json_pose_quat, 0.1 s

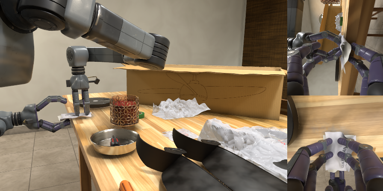R 503 23 19, 3 -2 -100, -73 -68 -1, 12, tips 22 -16 176, 22 16 175, -22 15 176, -22 -15 176. L 447 73 28, 67 -74 8, 6 -6 -100, 80, tips 22 50 176, 22 -49 176, -22 -49 176, -22 49 176. Camera -379 -660 296, 91 38 -18, 39 -92 0
{"right": {"position": [0.503, 0.023, 0.019], "rotation": [0.005, 0.917, -0.398, 0.018], "gripper": 0.012, "thumb": [0.022, -0.016, 0.176], "index": [0.022, 0.016, 0.175], "middle": [-0.022, 0.015, 0.176], "ring": [-0.022, -0.015, 0.176]}, "left": {"position": [0.447, 0.073, 0.028], "rotation": [0.266, -0.242, 0.632, -0.686], "gripper": 0.080, "thumb": [0.022, 0.050, 0.176], "index": [0.022, -0.049, 0.176], "middle": [-0.022, -0.049, 0.176], "ring": [-0.022, 0.049, 0.176]}}

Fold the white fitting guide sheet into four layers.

{"right": {"position": [0.501, 0.024, 0.016], "rotation": [0.005, 0.908, -0.418, 0.018], "gripper": 0.013, "index": [0.022, 0.015, 0.176], "middle": [-0.022, 0.016, 0.176], "ring": [-0.022, -0.016, 0.177]}, "left": {"index": [0.022, -0.050, 0.176], "middle": [-0.022, -0.050, 0.176]}}
